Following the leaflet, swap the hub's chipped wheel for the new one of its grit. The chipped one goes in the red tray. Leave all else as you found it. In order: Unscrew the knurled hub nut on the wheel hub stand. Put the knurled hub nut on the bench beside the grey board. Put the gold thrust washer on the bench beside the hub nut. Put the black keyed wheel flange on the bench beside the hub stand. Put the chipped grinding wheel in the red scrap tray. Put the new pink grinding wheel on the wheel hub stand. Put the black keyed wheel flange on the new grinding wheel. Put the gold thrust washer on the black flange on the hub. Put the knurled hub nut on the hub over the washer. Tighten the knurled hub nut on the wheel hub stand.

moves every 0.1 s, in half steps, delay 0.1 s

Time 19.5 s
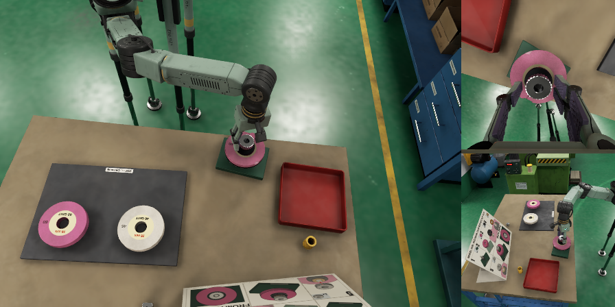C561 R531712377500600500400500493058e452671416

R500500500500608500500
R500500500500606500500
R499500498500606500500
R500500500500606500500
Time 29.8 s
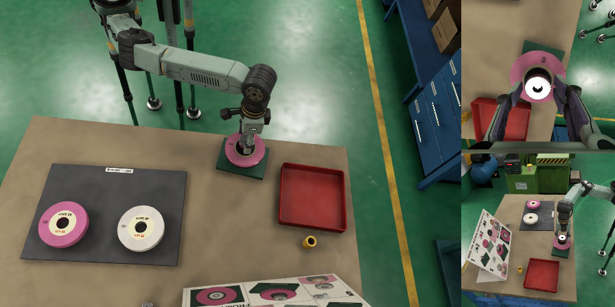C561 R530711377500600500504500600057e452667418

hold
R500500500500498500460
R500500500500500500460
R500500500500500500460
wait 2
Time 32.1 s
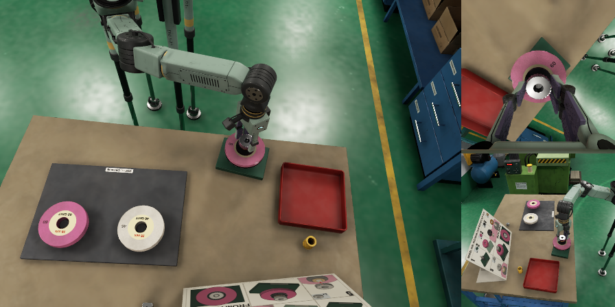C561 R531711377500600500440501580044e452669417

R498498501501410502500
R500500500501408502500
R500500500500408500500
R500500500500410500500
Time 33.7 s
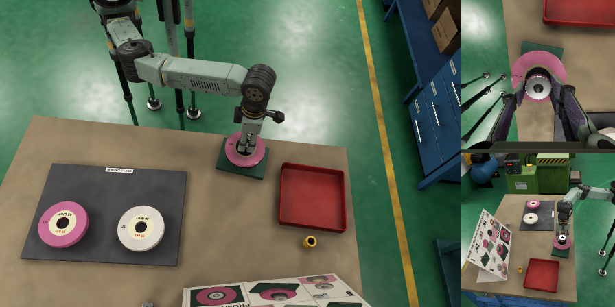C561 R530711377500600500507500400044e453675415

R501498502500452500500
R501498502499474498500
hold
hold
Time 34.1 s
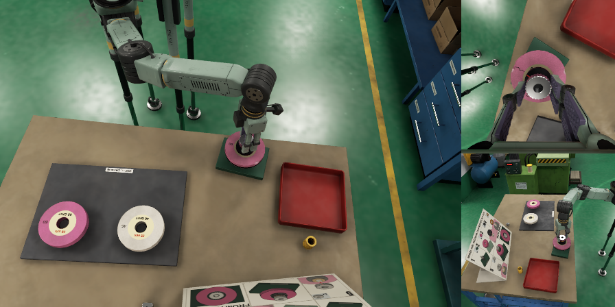C561 R530711377500600500529500404044e452675414

R503496501500484500500
R503496501500466500500
R503496501499442498500
R503496501499422498500
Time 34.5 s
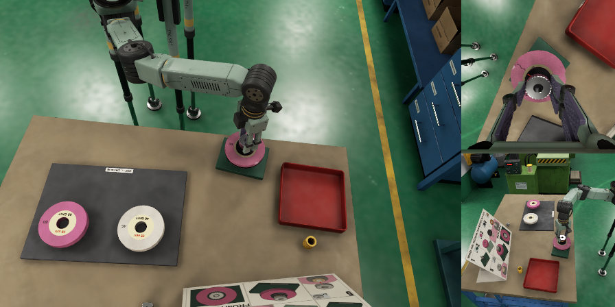C561 R530711377500600500551500414044e453675414

R501496502500412500500
R501496502500410500500
R501496502500408500500
R501496504502408499500
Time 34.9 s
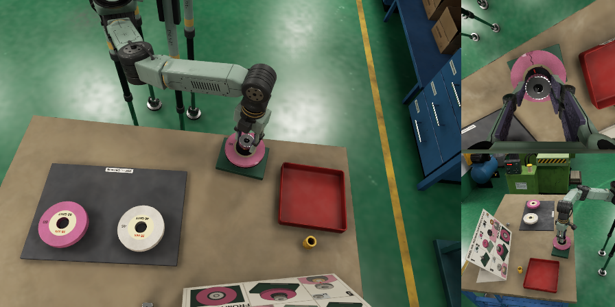C561 R530711377500600500592500462044e453676414

R501496504502410499500
R501496504500410500500
R501496504500410500500
R501496504502412499500
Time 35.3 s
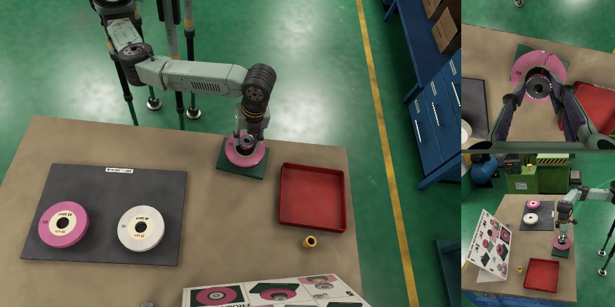C561 R530711376500600499597500526044e453677414

R500496504502410499500
R500496504500414500500
R500496504500432500500
R500496504502452499500
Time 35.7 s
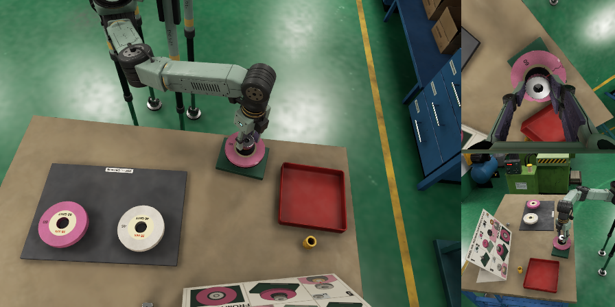C561 R530711376500600499566500575044e453678413

R500496504503474501500
hold
hold
R500498504500500500500
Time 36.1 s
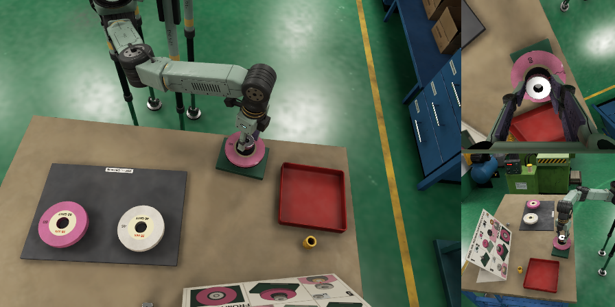C561 R530711376500600500557500582044e453678414

R500498504500500500514
hold
R500500504
hold
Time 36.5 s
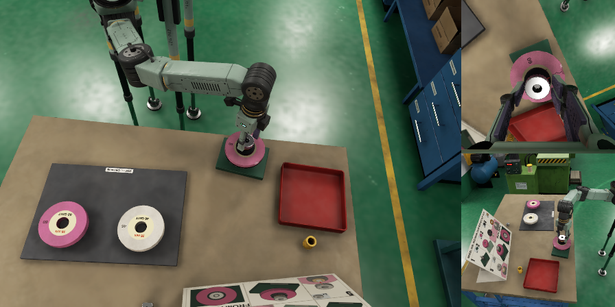C561 R531710377500600500557500582057e453678414

R497502499500504500500
R499502498500516500500
R499502498500534500500
R502502499500564500500
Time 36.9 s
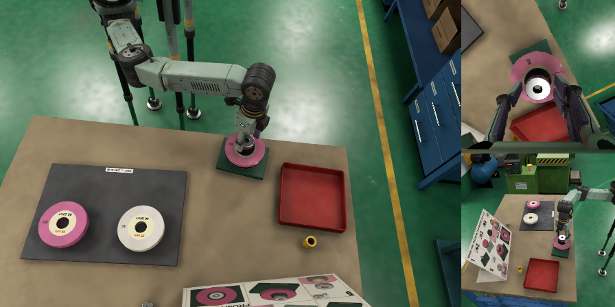C561 R530711377500600500567500575058e453678413

R500500500500590500500
R500500500502606499500
R499500498500606500500
R499500498500606500500
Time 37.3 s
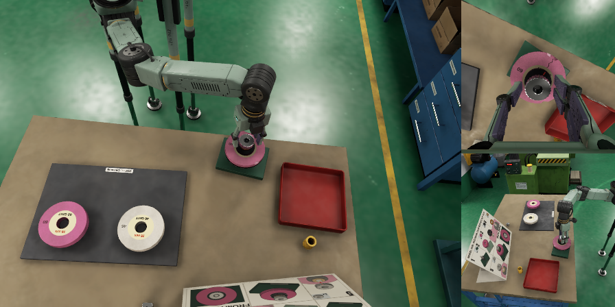C561 R530711377500600500599500513058e453677414

R501500502500606500500
R500500500500608500500
R500500500500608500500
R500500500500608500500
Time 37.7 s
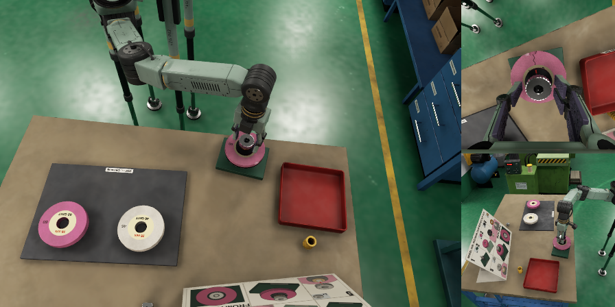C561 R530711377500600500580500440058e453676414

R500500500500608500500
R500500500500608500500
R500500500500606500500
R500500500500606500500
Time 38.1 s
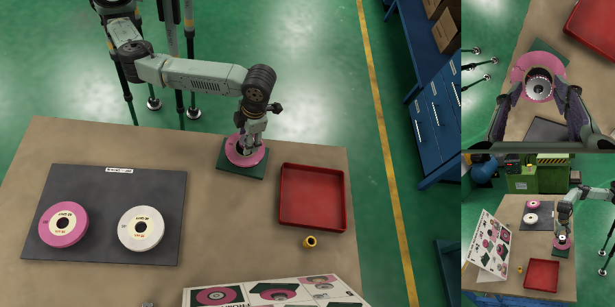C561 R530711377500600500515500401058e452675415

R500500500500608500500
R500498500500608500500
R500498500500608500500
R500500500500608500500
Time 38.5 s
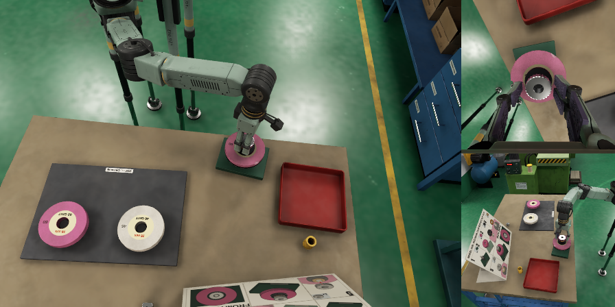C561 R530711377500600500449500414058e452674415

R500500500500606500500
R500500500500608500500
R500500500500604500500
R500500500498606501500
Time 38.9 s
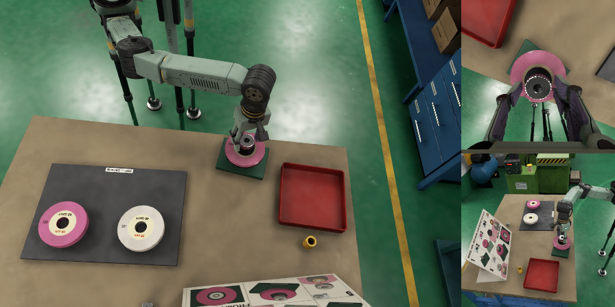C561 R530711377500600500401500484058e452672416

R500500500500606500500
R501500502500606500500
R500500500500608500500
R500500500500606500500
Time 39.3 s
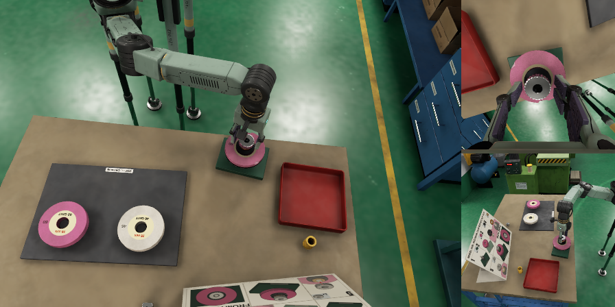C561 R530711377500600500419500558058e452670416

R500500500500606500500
R500500500500606500500
R502500499500604500500
R502500499500578500500
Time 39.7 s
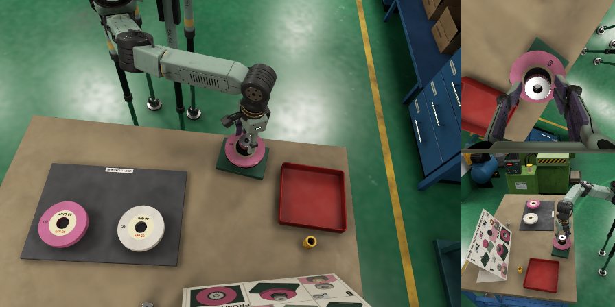C561 R530711377500600500481500598058e452668417

R500502500500552500500
R500502500500526500500
hold
R500500500
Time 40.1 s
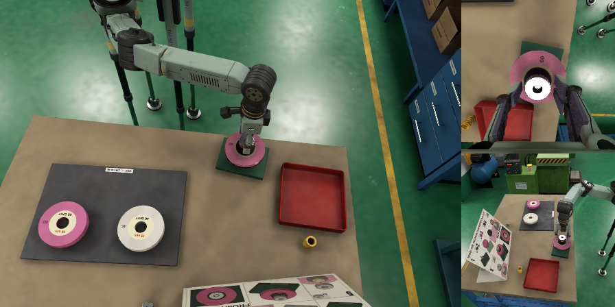C561 R531711377500600500505500600058e452668418

R500500500500500500460
R500500500500500500460
R500500500500500500460
R500500500500500500460
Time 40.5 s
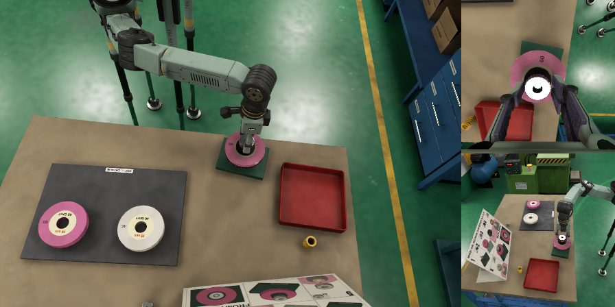C561 R531711377500600500506500600045e452668418

R499500503500498500460
R499500503500498500490
R499500503502500499490
R499500503503500501490
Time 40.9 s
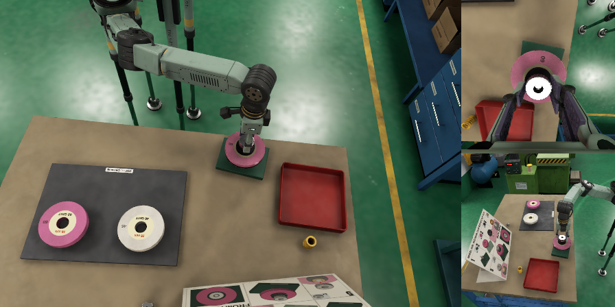C561 R531711376500600500505500600044e452667418

hold
hold
hold
hold
R499498503500484500500
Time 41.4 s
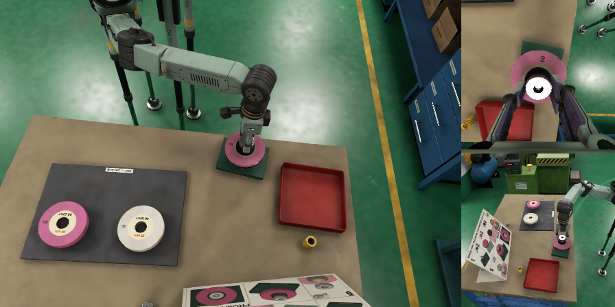C561 R531711376500600500505500600044e452668418

R500496504500466500500
R500496504500442500500
R499496503500422500500
R499496503501410502500
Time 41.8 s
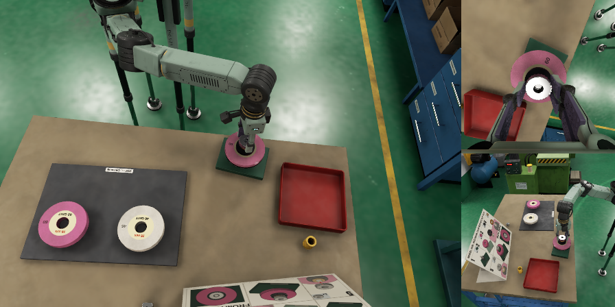C561 R531711377500600500468500595044e452668417

R499498503501408502500
R499496503500410500500
R499496503502412499500
R498496501500410500500
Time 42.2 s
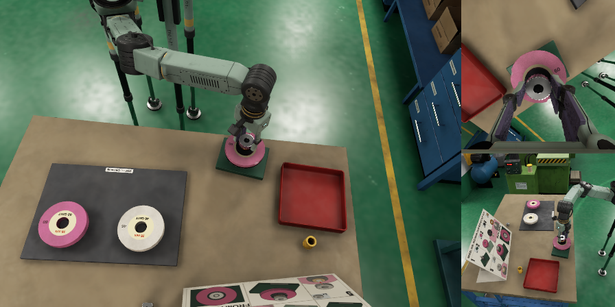C561 R531711377500600500418500557044e452670416

R498498501500408500500
R498498501500412500500
R500498500500412500500
R500498500500412500500
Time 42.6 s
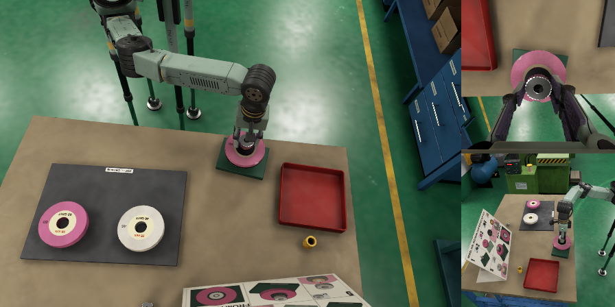C561 R531711377500600500400500495044e452672415

R500498500500412500500
R500498500500410500500
R500498500500412500500
R500498500500414500500
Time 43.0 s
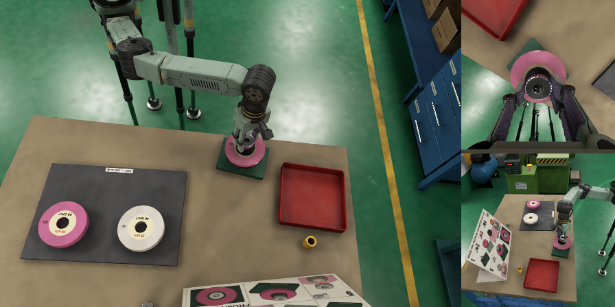C561 R530711377500600500423500436044e452673415

R500498500500412500500
R500498500500412500500
R500498500500412500500
R503498501500412500500
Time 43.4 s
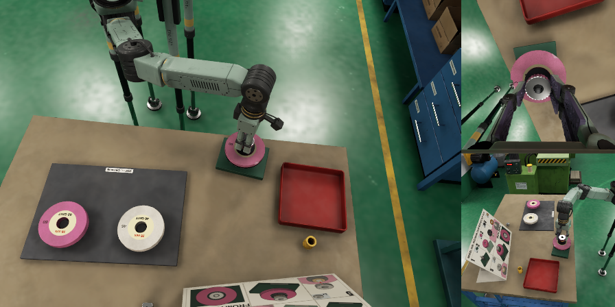C561 R530711377500600500468500405044e452674415

R503498501500414500500
R503496501499430498500
R501496502499452498500
R501496502499476498500
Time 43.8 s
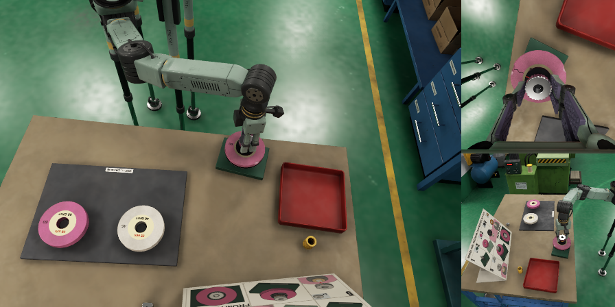C561 R530711377500600500526500403044e452675414

hold
R503496501500498500500
hold
hold
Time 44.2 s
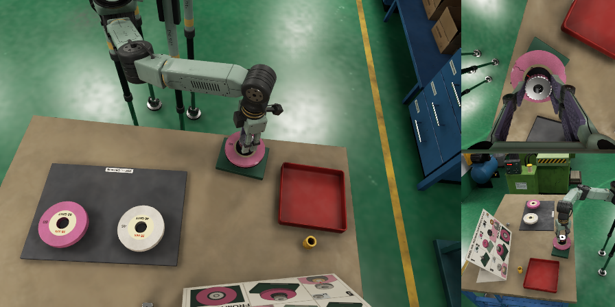C561 R530711377499600500530500405044e453675414

R503496501499486498500
R503496501499466498500
R501496502499440498500
R501496502499420498500
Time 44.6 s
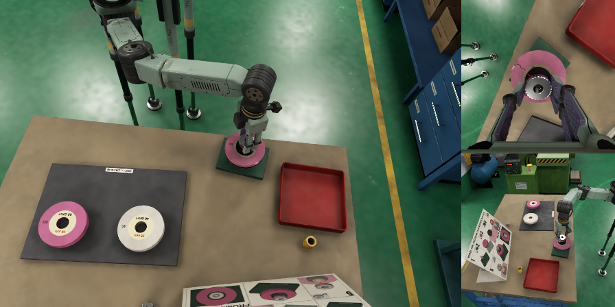C561 R530711377500600500551500414044e452676414

R501496502500412500500
R503496503500410500500
R503494503502408499500
R503494503502408499500
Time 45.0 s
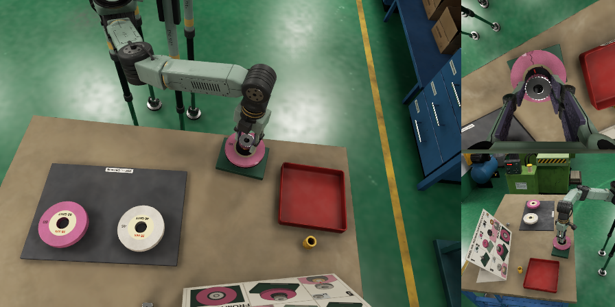C561 R530711376500600500593500462044e453676414

R501494504502408499500
R501494504500408500500
R501496504500408500500
R501496504500408500500
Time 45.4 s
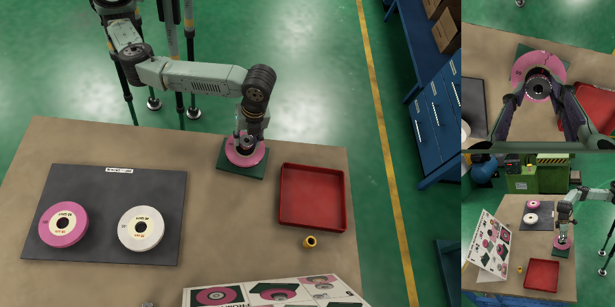C561 R530711376500600500596500528044e453677414

R502496506502408499500
R502496506502410499500
R502496506500428500500
R501496504502452499500
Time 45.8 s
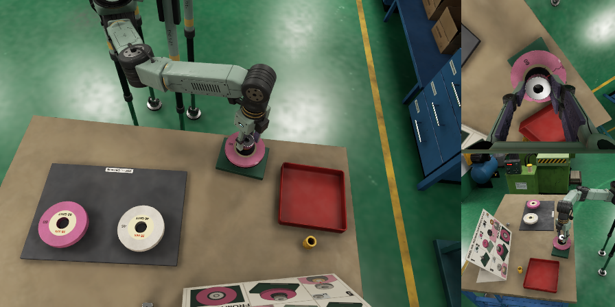C561 R530711376500600499563500577044e453678414

R500496504502474499500
hold
hold
R500498504
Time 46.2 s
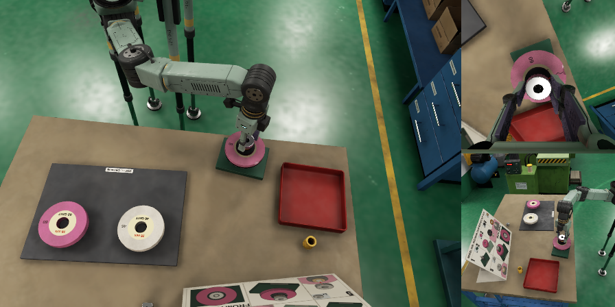C561 R531711376500600500554500584044e453678413

R501500504500500500514
hold
hold
hold
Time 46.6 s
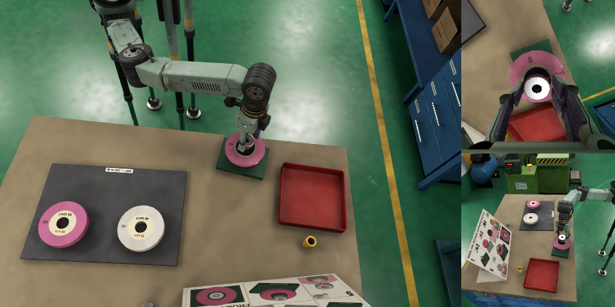C561 R531711377500600499554501584058e453678414

R497502499503504501500
R498500501502516499500
R500500500500534500500
R500500500500566500500
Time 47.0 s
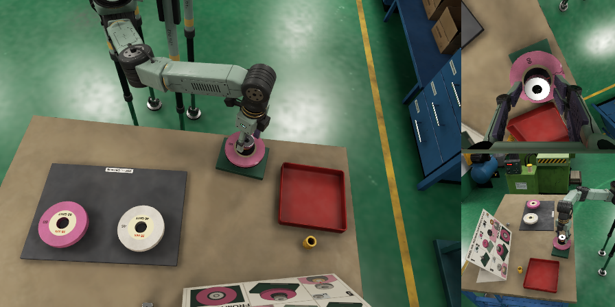C561 R531711377500600500564500577058e453678413

R500500500500592500500
R500500500500606500500
R500500500500608500500
R500500500500610500500
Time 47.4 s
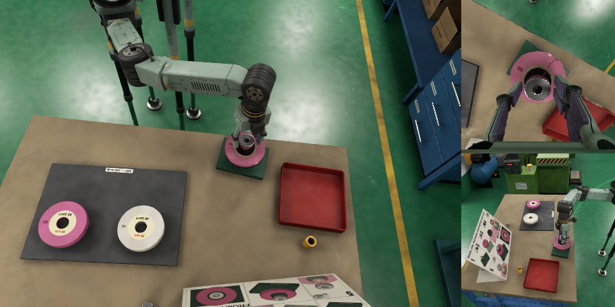C561 R531711377500600500596500527058e453677414

R499500498500608500500
R499500498500608500500
R500500500500608500500
R501500502500608500500
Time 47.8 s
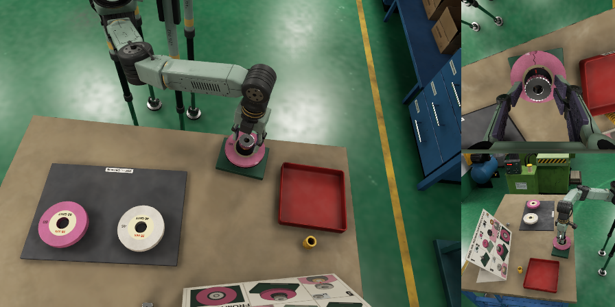C561 R531711377500600500582500442058e453676414

R498500501500608500500
R498500501500606500500
R500500500500606500500
R502500499500608500500
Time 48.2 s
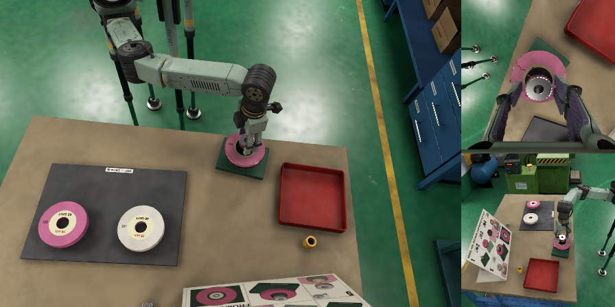C561 R530711377500600500518500402058e452675415

R502498499499610498500
R500498500499608498500
R498500501500608500500
R500502500500610500500
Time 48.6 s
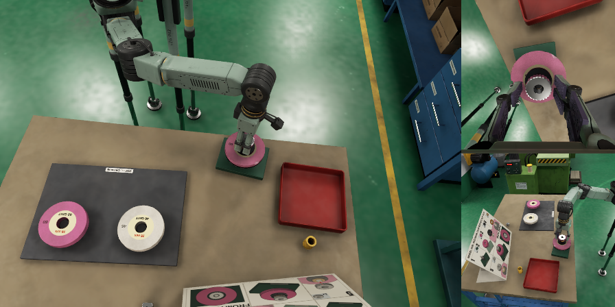C561 R530711377500600500443500418058e452673415

R500500500500610500500
R500498500500608500500
R500498500500606500500
R502500499500608500500
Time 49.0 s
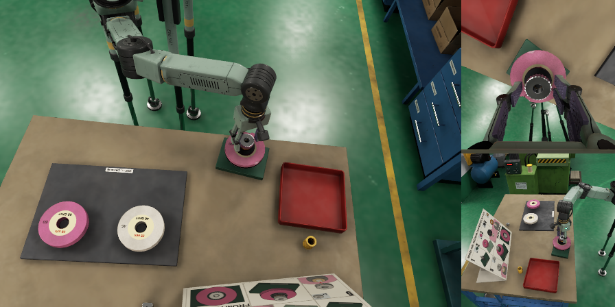C561 R530711377500600500402500483058e452672416

R500502500500608500500
R500500500500606500500
R498500501500608500500
R500498500500608500500
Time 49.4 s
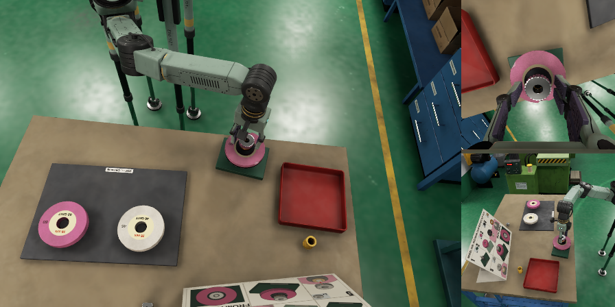C561 R530711377500600500418500557058e452670416

R500500500500608500500
R500500500500606500500
R500500500500602500500
R500498500500580500500
